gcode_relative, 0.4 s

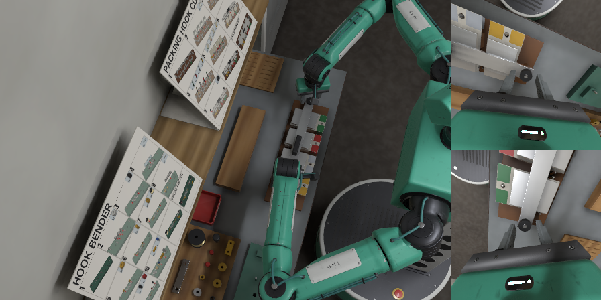R 466 -249 64, 0 0 -100, 90 43 0, 44. L 460 131 63, 0 0 -100, -18 98 0, 44. Base. Camera 387 742 1755, 17 -38 -91, -95 -31 -4

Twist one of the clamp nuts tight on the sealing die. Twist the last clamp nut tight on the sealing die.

T1 G91 G1 X-7.7 Y-17.9 Z60.2
T2 G91 G1 X-8.6 Y17.4 Z60.9
